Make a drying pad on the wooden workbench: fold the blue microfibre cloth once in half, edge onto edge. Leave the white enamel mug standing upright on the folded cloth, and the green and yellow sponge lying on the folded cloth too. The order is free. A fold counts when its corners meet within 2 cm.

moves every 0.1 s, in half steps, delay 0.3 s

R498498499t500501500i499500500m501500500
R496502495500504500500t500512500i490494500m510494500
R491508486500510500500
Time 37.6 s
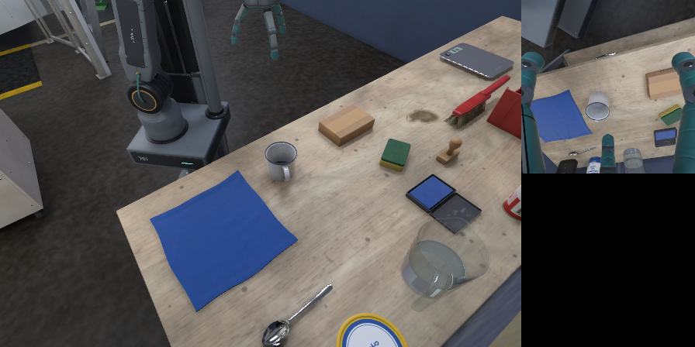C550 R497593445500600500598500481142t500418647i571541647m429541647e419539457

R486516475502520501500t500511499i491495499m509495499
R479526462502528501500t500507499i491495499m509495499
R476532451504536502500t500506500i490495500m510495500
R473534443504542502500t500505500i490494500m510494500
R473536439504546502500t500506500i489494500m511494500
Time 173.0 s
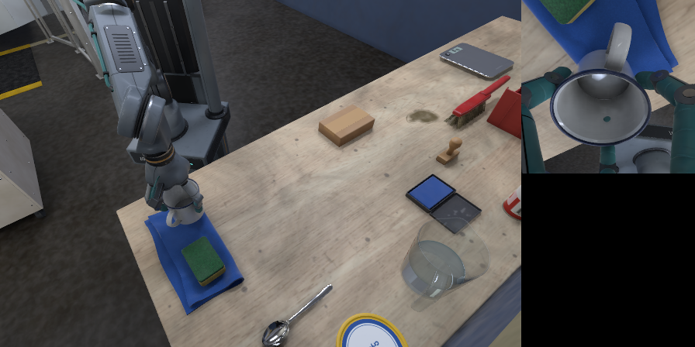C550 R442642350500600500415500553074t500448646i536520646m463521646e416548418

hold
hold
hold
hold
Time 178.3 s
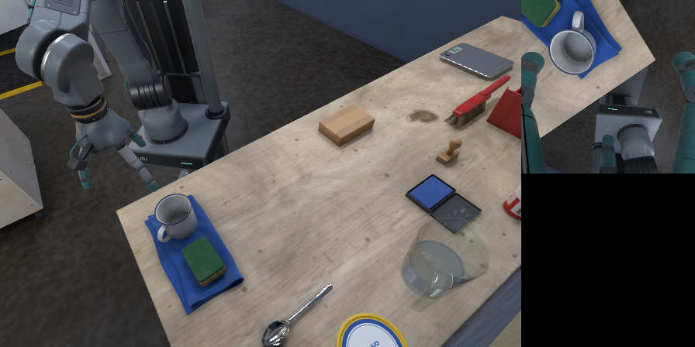C550 R422614352500600500418500558142t500418647i571541646m428541647e406543428

hold
hold
hold
hold
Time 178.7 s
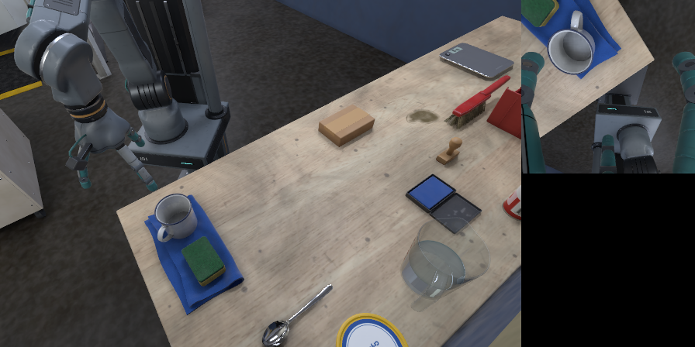C550 R421613352500600500418500558142t500418647i571541646m428541647e406543428

hold
hold
hold
hold
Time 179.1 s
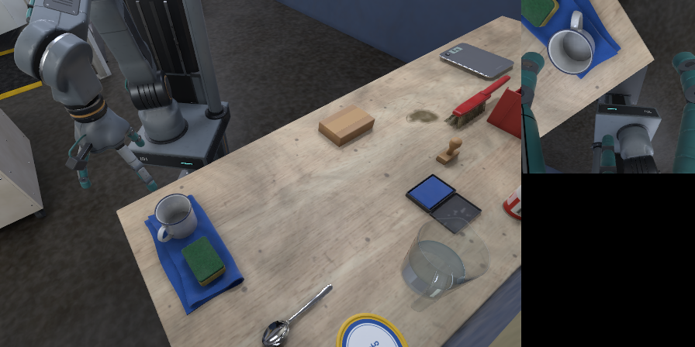C550 R421613352500600500418500558142t500418647i571541646m428541647e406543428

done
